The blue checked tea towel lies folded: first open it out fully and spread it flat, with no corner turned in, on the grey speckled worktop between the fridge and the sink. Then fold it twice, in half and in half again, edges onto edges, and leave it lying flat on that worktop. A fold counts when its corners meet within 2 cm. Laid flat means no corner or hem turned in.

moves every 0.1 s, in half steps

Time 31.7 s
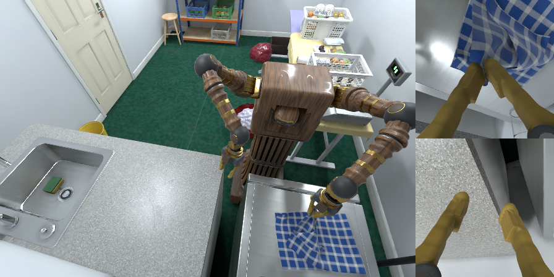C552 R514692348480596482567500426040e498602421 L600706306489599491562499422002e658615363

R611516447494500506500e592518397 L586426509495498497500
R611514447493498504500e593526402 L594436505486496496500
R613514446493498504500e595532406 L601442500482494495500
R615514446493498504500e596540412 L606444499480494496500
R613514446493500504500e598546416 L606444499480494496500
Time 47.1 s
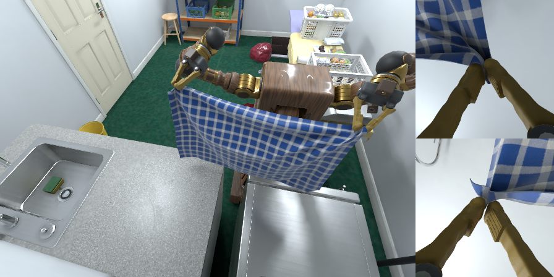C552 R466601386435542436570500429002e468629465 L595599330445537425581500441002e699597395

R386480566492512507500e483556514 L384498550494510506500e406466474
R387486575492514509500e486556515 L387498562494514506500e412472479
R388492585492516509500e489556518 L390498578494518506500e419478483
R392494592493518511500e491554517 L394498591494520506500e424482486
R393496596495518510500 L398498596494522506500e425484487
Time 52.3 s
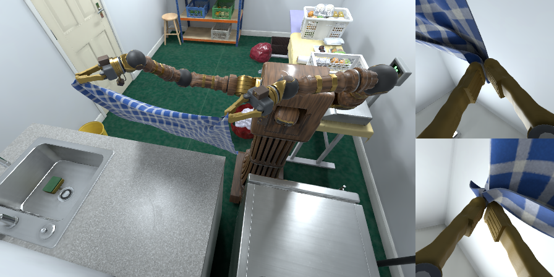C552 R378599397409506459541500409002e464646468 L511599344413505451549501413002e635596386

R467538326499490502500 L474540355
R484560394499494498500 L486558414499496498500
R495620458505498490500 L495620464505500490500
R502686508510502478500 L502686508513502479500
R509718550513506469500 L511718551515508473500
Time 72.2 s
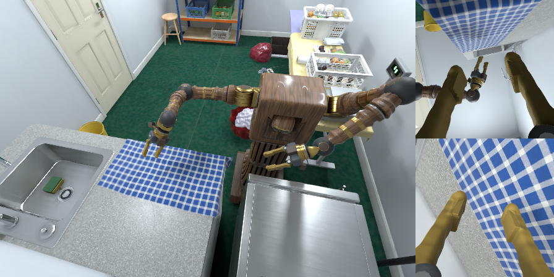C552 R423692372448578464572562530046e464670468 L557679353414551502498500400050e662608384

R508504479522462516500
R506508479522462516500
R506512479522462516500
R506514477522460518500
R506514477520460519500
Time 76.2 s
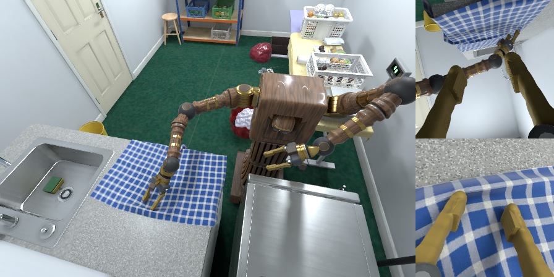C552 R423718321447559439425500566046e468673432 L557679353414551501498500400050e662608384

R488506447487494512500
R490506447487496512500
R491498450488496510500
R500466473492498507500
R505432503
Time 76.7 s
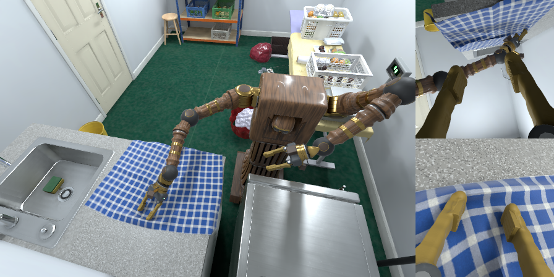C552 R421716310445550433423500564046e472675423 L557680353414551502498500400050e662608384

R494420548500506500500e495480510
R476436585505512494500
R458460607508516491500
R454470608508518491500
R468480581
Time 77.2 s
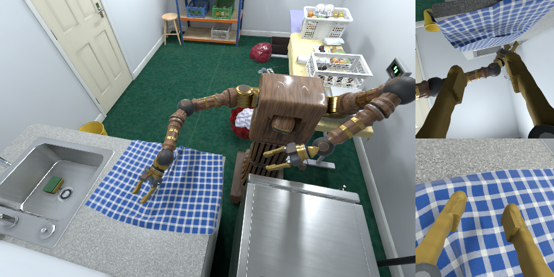C552 R415705325441554439428500569046e467670436 L557679353414551502498500400050e661608385

R485488546
hold
R500500508
hold
hold
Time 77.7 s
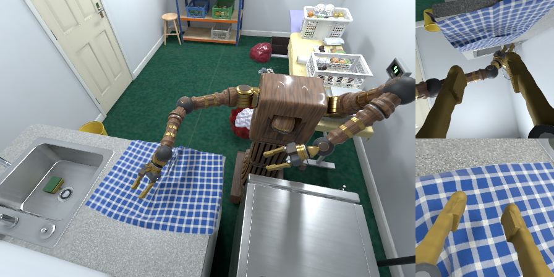C552 R413704331440555441430500571046e466669440 L557679353414551502498500400050e661608385

R486490542503506495500
R468480579506512492500
R456472608508518491500
R452470617510518491500
R452472617510518491500
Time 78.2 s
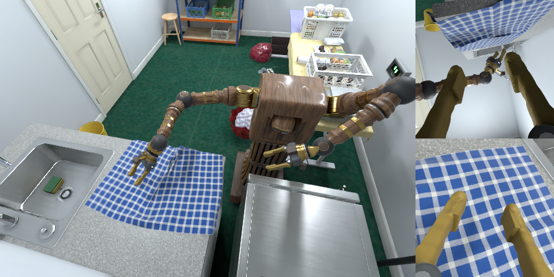C552 R406700345438560449436500577046e464669449 L557679353414551502498500400050e661608385

R455472612510518491500
R468480581
R484488545503508495500
hold
hold
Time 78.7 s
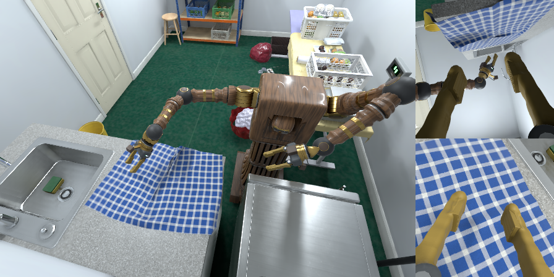C552 R400697359437564456443500582046e463669457 L557679353414551502498500400050e661608385

hold
hold
R497522478500496500500e502504439
R492548452502494499500e508506412 Le479510486
R488568433502492499500
R490572432502492499500
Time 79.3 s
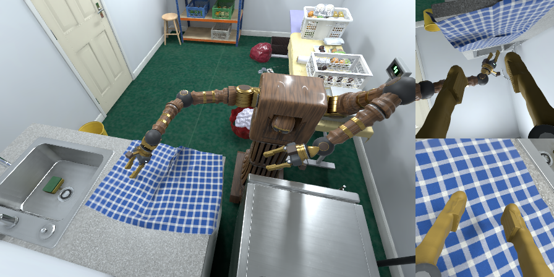C552 R398703353439565455441500581046e464669451 L557679353414551501498500400050e662608385

R494564454
R499562477
R501558496
R501554502499500502500
R496538489492498509500
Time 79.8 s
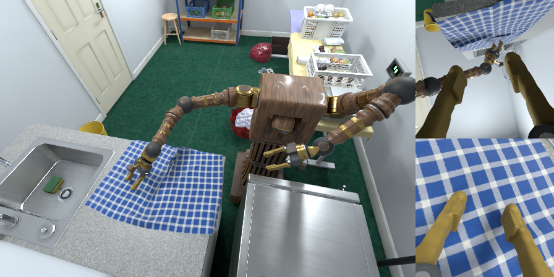C552 R397715346440565454439499579046e465672443 L557679353414551502498500400050e662608385

R490518474486496517500
R484504461483496520500
R482496462484496522500
R495464476488498516500
R515432495494498508500e504496478
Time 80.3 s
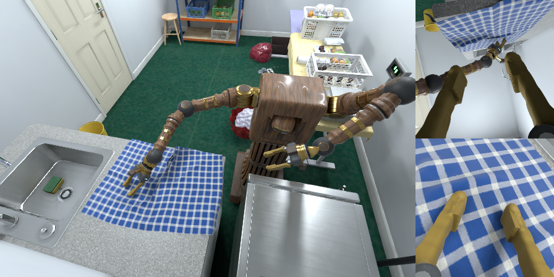C552 R394717339434552447437499578046e466674438 L557680353414551502498500400050e662608385

R555430489501492502500
R592458472507486496500
R615486452510480493500
R625498445512480492500
R629500444512478490500
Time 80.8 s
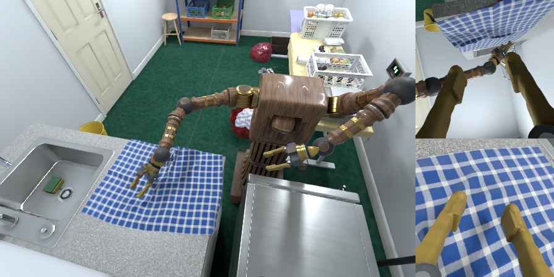C552 R411709332440556443430498572046e465671440 L557679353414551502498500400050e661608385

R630500445512478490500e520494435
R628500446512478490500e524496428 Le477510486
R630502445512478492500e526496423
R630500445512478492500e530498415
R630500445512478490500
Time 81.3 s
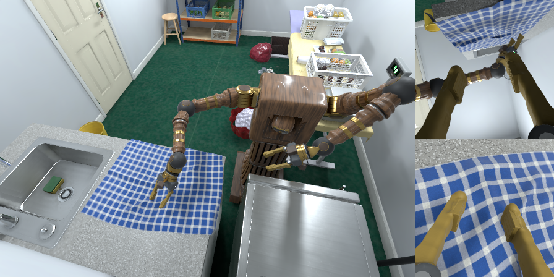C552 R438709320453564439420497559046e468669432 L557679353414551502498500400050e661608385

R630502445514478490500
R630502445514478490500
R630500445512478490500e550494405
R630500447512478490500e555498406
R628500448512478490500e560502404
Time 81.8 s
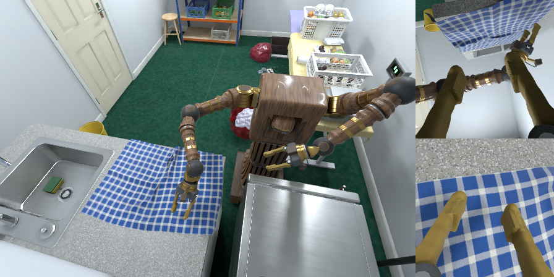C552 R465710307467572439411498546046e474666419 L557679353414551502498500400050e661608385

R621502450512478492500e565504405
R588518467e554514423
R548536485
R516552499
R502554501
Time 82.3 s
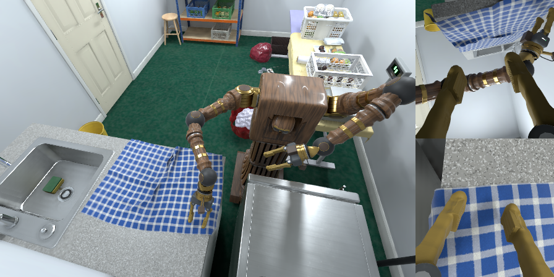C552 R481715300475577441407499537046e480667410 L557679353414551502498500400050e661608385

R499538490494498502500
R494518475487498504500
R491508463483498507500
R487508458483498507500e538536453
R488508455483498507500
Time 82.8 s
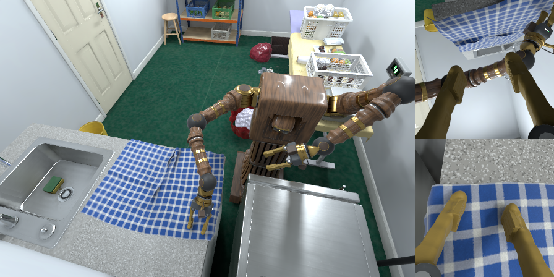C552 R480718294475571434407500536045e482670408 L557679354414551501498500400050e662608385

R489508457481500508500
R489508457481500508500
R490500461481500508500
R496468480487500506500
R498434507
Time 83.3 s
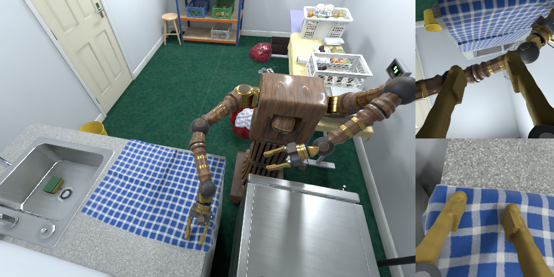C552 R478718285472561426407500536046e485672404 L557679353414551501498500400050e662608385

R477422547498506501500e488482514
R450438582500514500500
R427462602504520499500
R416472607503522497500
R415472610503522497500
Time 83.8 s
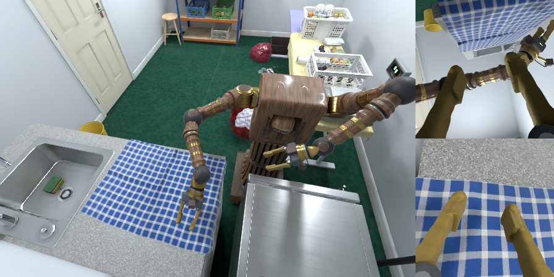C552 R467706298465560428410500544046e476667416 L557679353414551502498500400050e661608385

R415474612503522497500e468498558
R415474612505522496500e473500554
R415474612505524496500e477504553
R415472612505524496500
R416472614506524498500
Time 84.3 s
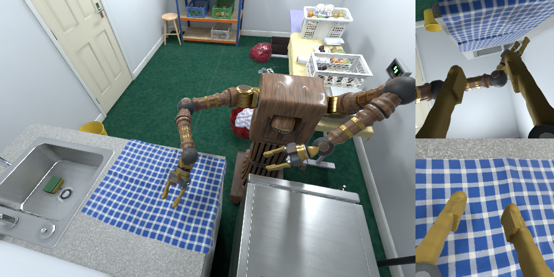C552 R451701319456562435418501557046e467666435 L557679353414551502498500400050e661608385

R415474612506522498500
R415474612506522498500
R415474612503522497500
R415472612503522497500
R415474612503522497500
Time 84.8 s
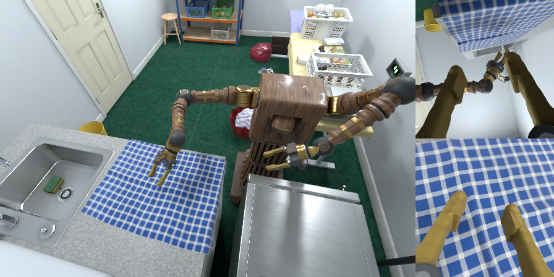C552 R431695344447565446429500570046e464667453 L557679353414551502498500400050e661608385

R422476606505522496500
R444482578504516499500
hold
hold
R499498504500502500500
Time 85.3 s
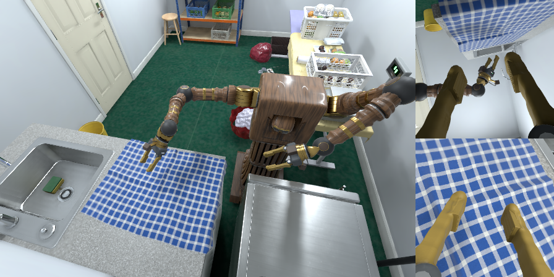C552 R421692358443567452436500577046e463668461 L557679353414551502498500400050e661608385

hold
hold
R466516525501506498500
R429532547503512495500
R401546566504518493500
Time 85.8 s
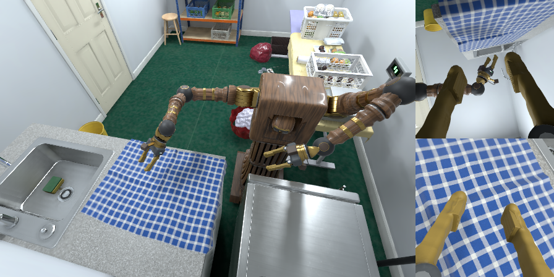C552 R416694360442568455439500579046e463669462 L557679353414551502498500400050e661608385

R392550571504520493500
R393550573504520493500
R393550573504520493500
R393550573504520493500e497502451
R400550568504520493500e501500441
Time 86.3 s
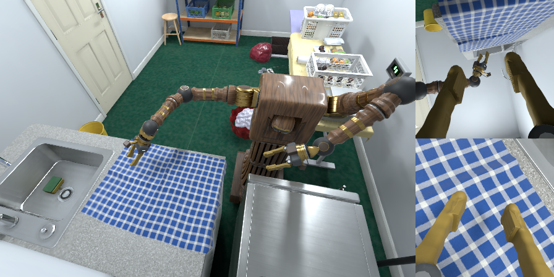C552 R395704373441572465449501586046e463670463 L557679353414551502498500400050e662608385

R431552548e499504442
R465554528502508499500
R491556513
R497554505
R484536503495502510500
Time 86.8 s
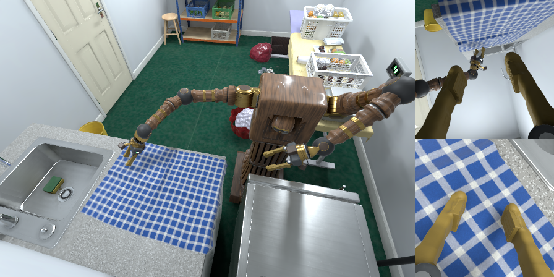C552 R383717380440574471456500590046e463672460 L557679353414551502498500400050e661608385

R463518501489502520500
R450502501486502529500
R446496502486502529500
R468464506490502522500
R499428504495504512500
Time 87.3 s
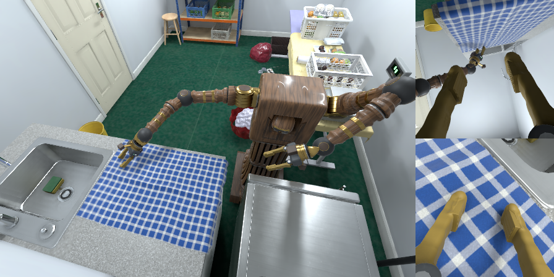C552 R374717380428561466457500591046e463673459 L557680353414551502498500400050e661608385

R536412483497510509500
R566420455497520509500
R580436434497526509500e502486424
R583446429495528510500
R562462450496522507500
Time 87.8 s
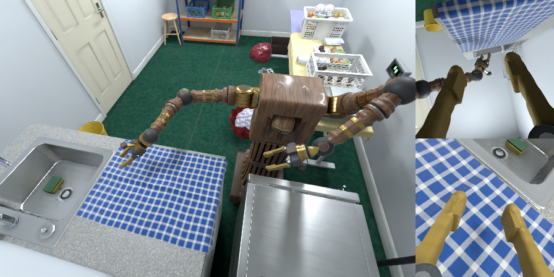C552 R383703372421556473468500595046e463671457 L557679353414551502498500400050e661608385

hold
hold
hold
R503498503
hold
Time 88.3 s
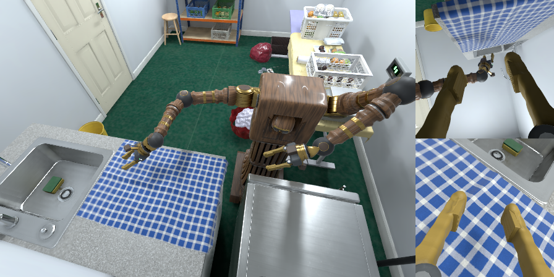C552 R389700367418553478475500597046e463670453 L557679353414551502498500400050e662608384

hold
hold
hold
hold
hold
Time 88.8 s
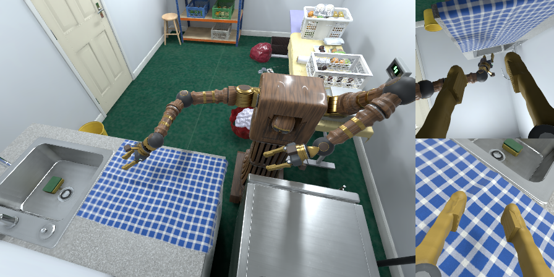C552 R389700367418553478475500597046e463670453 L557679353414551502498500400050e661608384

hold
hold
L494502502499498502500
L462518486500496506500
L424536469499492511497
L397552456500490513500
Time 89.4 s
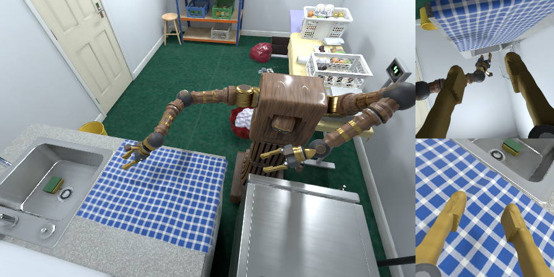C552 R389699367418553478475500597046e463670453 L551682351412548500500500400049e659613379

L385556454500488513500
L384558456500488513500
L386556456500488515500e387604451
L386556456498488515500e368588480
L386554456496486516500e365588496
